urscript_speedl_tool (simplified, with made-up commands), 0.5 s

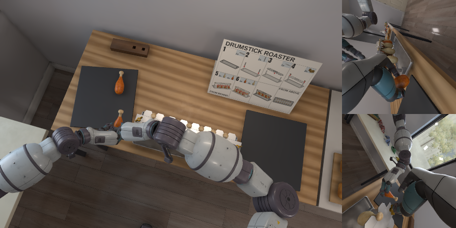R -142 976 227, -11 91 41, -99 -10 -5, 24, tips 21 27 153, 22 89 155, 8 54 93. L -243 1130 265, 23 74 64, -96 5 29, 20, tips 22 -30 153, 23 -87 155, 9 -55 79. Base. Camera 1216, 0 96 28, 100 0 0

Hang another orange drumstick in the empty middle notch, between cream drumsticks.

right: speedl(in_tool([-0.031, 0.138, 0.067, -0.04, 0.09, 0.01]), a=5)
right: rq_move(201)
right: set_thumb([-0.002, -0.001, 0.000])
right: set_index([0.000, 0.000, 0.000])
right: set_middle([0.000, 0.000, 0.000])
left: speedl(in_tool([0.026, -0.014, -0.030, 0.11, -0.56, 0.14]), a=5)
left: rq_move(245)
left: set_thumb([0.000, 0.000, 0.000])
left: set_index([0.000, 0.000, 0.000])
left: set_middle([0.000, 0.000, 0.000])
set_base([0.000, 0.000, 0.000])
